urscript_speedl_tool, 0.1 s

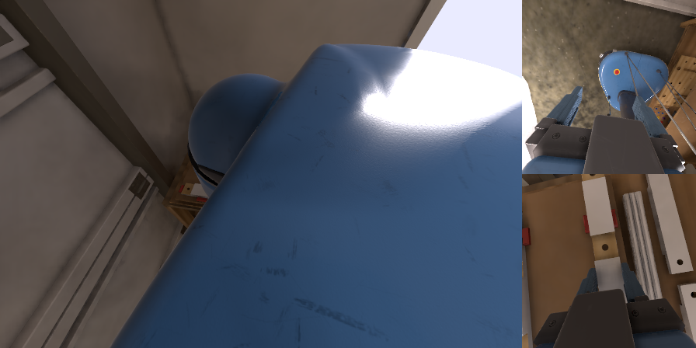R -85 679 604, -51 85 10, 17 -1 98, 45. L -181 758 -262, 0 100 0, 17 0 98, 94. Base. Head -80 56. Camera 1562, 0 83 56, 100 0 0

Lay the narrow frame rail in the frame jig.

speedl(in_tool([0.000, 0.000, 0.000, 0.00, 0.00, 0.00]), a=5) # right
rq_move(159) # right
speedl(in_tool([0.000, 0.000, 0.000, 0.00, 0.00, 0.00]), a=5) # left
rq_move(0) # left
set_base([0.000, 0.000, 0.00])
set_head([0.00, 0.00])
